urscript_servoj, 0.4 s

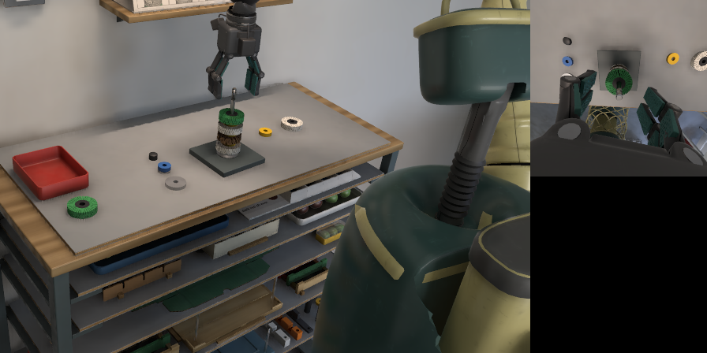R joints 147 10 48 95 -32 -72 52, 672 65 191, 0 0 -100, 0 -100 0, 78. Torso joints 455. Camera -475 658 756, 73 -45 -52, -46 -88 12
servoj([2.5708, 0.1810, 0.8436, 1.6533, -0.5618, -1.2534, 0.9078])
rq_move(77)
set_torso([0.455])

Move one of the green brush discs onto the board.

servoj([2.5428, 0.1775, 0.8214, 1.7036, -0.5869, -1.1772, 0.9259])
